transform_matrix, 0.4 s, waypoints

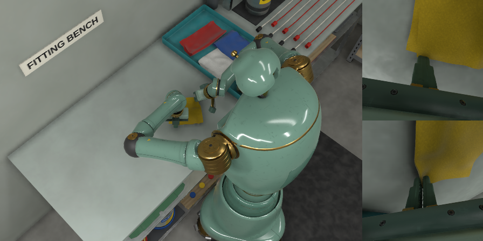R 463 -81 787, 49 7 -87, 34 91 26, 4. L 442 91 774, 0 1 -100, -72 -70 -1, 0. Base. Camera -161 704 2330, 34 -36 -87, -72 -69 1
right matrix: -0.804 0.335 0.491 0.463 0.420 0.905 0.069 -0.081 -0.421 0.262 -0.868 0.787; gripper: 0.004
left matrix: 0.698 -0.716 0.001 0.442 -0.716 -0.698 0.007 0.091 -0.005 -0.006 -1.000 0.774; gripper: 0.000
base: 0.000 0.000 0.000

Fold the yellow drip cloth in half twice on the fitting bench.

right matrix: -0.804 0.334 0.492 0.463 0.419 0.905 0.069 -0.081 -0.422 0.262 -0.868 0.787; gripper: 0.007
left matrix: 0.698 -0.716 0.001 0.448 -0.716 -0.698 0.008 0.097 -0.005 -0.006 -1.000 0.774
